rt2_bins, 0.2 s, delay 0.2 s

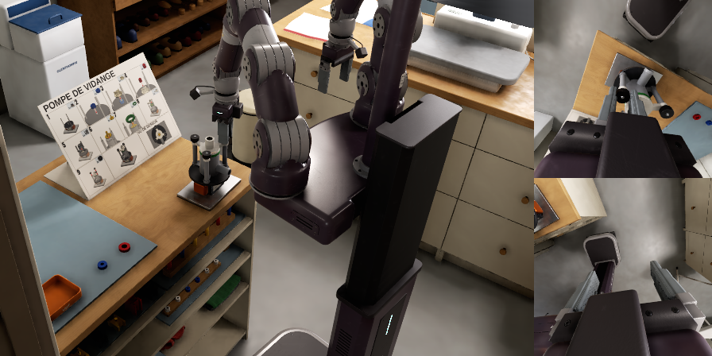R 278 -308 310, 0 0 -100, 0 -100 0, 94. L 431 -17 176, 0 0 -100, -44 90 0, 24. Base. Camera -577 998 1159, 50 -60 -62, -74 -67 6

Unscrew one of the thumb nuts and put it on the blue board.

0 128 128 128 128 128 128 0 128 128 128 128 128 212 255 128 128 128
